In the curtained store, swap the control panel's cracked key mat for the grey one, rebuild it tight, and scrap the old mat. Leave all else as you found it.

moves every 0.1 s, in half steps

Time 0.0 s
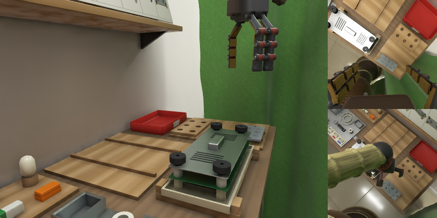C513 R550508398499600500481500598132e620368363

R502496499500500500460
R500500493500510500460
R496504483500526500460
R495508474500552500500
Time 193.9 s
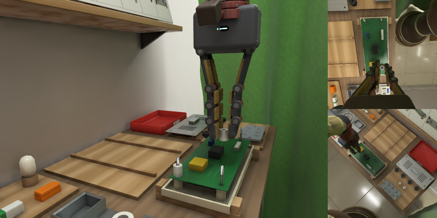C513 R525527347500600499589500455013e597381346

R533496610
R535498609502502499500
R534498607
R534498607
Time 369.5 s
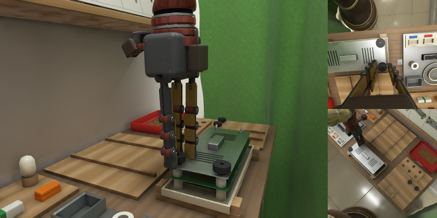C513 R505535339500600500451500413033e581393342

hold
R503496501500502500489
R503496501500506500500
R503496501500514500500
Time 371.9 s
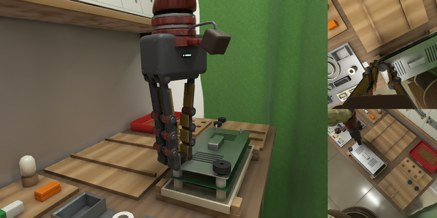C513 R505535339500600500580500560024e581393342

R501496502500546500500
R501496502500574500500
R501496502500606500500
R501496502501622502500
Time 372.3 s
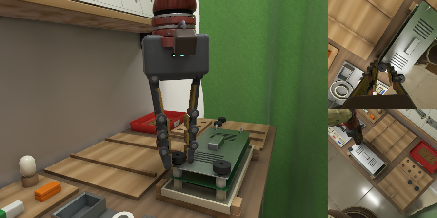C513 R505535339500600499600500505024e581393342

R501496502503622501500
R501496502502594499500
R501496502500564500500
R501496502501546502500
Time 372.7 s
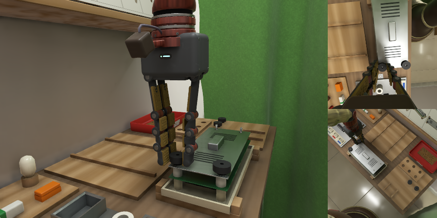C513 R505535339500600500585500447024e581393342

R501496502501542502500
R501496502500540500500
R501496502500546500500
R501496502500574500500
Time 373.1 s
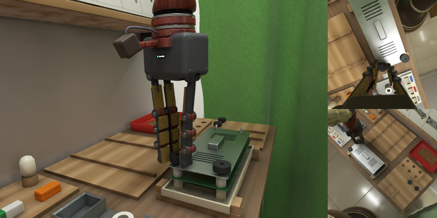C513 R505535339500600500563500422024e581393342

R501496502501598502500
R501496502501574502500
hold
hold
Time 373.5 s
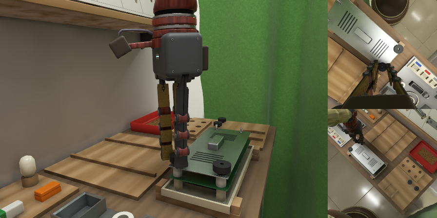C513 R505535339500600500526500403024e581393342

hold
R501496502500498500508
R501496502500496500500
R501496502500486500500
R501496502500470500500
R503496501500434500500
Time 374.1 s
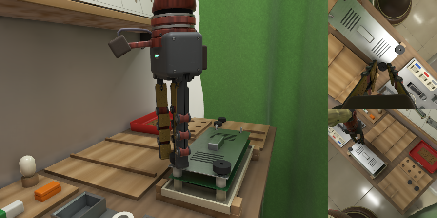C513 R505535339500600500532500405030e581393342

R504498500500398500500
R504498500500378500500
R503498501500374500500
R503496501497372499500
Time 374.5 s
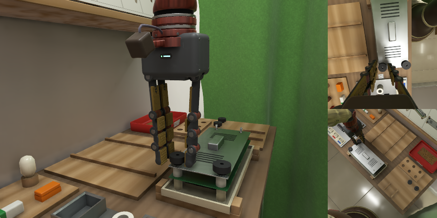C513 R505535339500600500591500459032e581393342

R503496501497372499500
R501496502498374501500
R501498502500374500500
R503498501500374500500
